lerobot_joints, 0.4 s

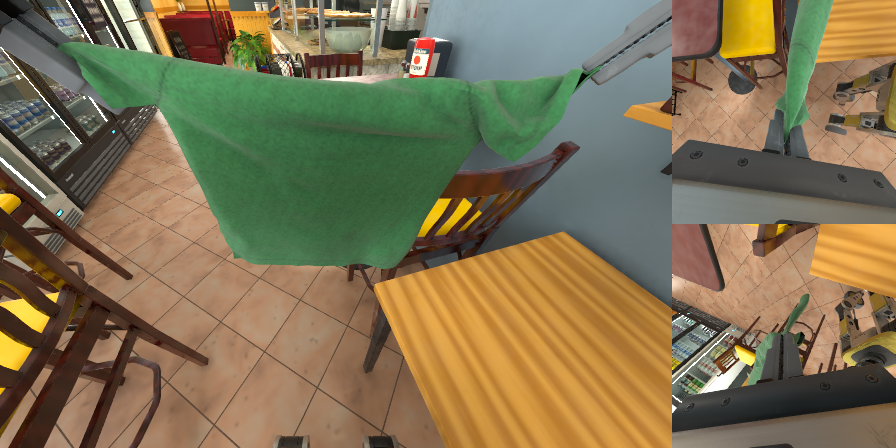R joints 118 69 -69 106 -54 97 -77, 359 -238 486, 25 49 -84, -70 -51 -50, 2. L joints 111 68 -67 111 -57 93 -35, 368 219 459, 25 -49 -83, -97 -6 -25, 4. Torso joints 450. Base. Head 0 45. Camera 121 0 525, 71 0 -71, 0 -100 0
{"right_j1.pos": 117.7, "right_j2.pos": 68.9, "right_j3.pos": -69.1, "right_j4.pos": 106.3, "right_j5.pos": -54.2, "right_j6.pos": 97.5, "right_j7.pos": -76.7, "right_grip.pos": 2, "left_j1.pos": 111.5, "left_j2.pos": 68.4, "left_j3.pos": -66.9, "left_j4.pos": 110.7, "left_j5.pos": -57.3, "left_j6.pos": 93.0, "left_j7.pos": -35.4, "left_grip.pos": 3, "t1.pos": 449.9, "forward.pos": 0.0, "left.pos": 0.0, "turn_left.pos": 0.0, "pan.pos": 0.0, "tilt.pos": 45.0}

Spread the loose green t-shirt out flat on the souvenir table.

{"right_j1.pos": 117.7, "right_j2.pos": 68.9, "right_j3.pos": -69.1, "right_j4.pos": 106.3, "right_j5.pos": -54.2, "right_j6.pos": 97.5, "right_j7.pos": -76.7, "right_grip.pos": 4, "left_j1.pos": 111.5, "left_j2.pos": 68.2, "left_j3.pos": -66.9, "left_j4.pos": 110.5, "left_j5.pos": -57.3, "left_j6.pos": 92.9, "left_j7.pos": -35.2, "left_grip.pos": 5, "t1.pos": 450.0, "forward.pos": 0.1, "left.pos": 0.0, "turn_left.pos": -12.6, "pan.pos": 0.0, "tilt.pos": 45.0}
